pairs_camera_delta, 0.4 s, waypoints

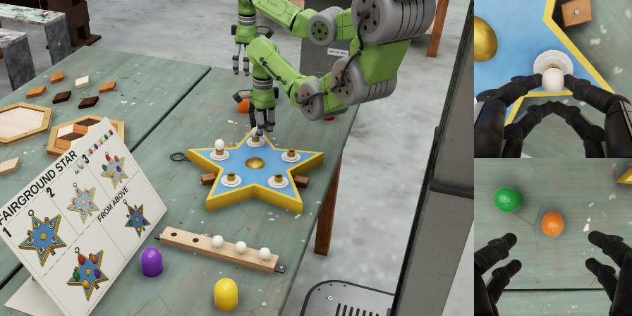R 33 -315 1802, 0 82 57, -34 53 -78, 82, tips 18 -49 147, 18 49 147, -18 49 147, -18 -49 147. L 76 -88 1632, 1 83 57, -30 -54 79, 19, tips 19 17 146, 18 -18 147, -18 -4 146, -18 6 146. Base. Camera 941, 0 -82 -57

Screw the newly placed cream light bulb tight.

R: position x=+0 y=+0 z=+0 rotation rx=+0.1 ry=+0.0 rz=+0.0 grip=+1 thumb thumb_x=+0 thumb_y=+0 thumb_z=+0 index index_x=+0 index_y=+0 index_z=+0 middle middle_x=+0 middle_y=+0 middle_z=+0 ring ring_x=+0 ring_y=+0 ring_z=+0 | L: position x=+1 y=+3 z=-5 rotation rx=+0.2 ry=+16.3 rz=+11.1 grip=-15 thumb thumb_x=+0 thumb_y=-19 thumb_z=-9 index index_x=+0 index_y=+28 index_z=-13 middle middle_x=+0 middle_y=+28 middle_z=-18 ring ring_x=+0 ring_y=-26 ring_z=-16 | base forward=+0 left=+0 turn_left=+0.0
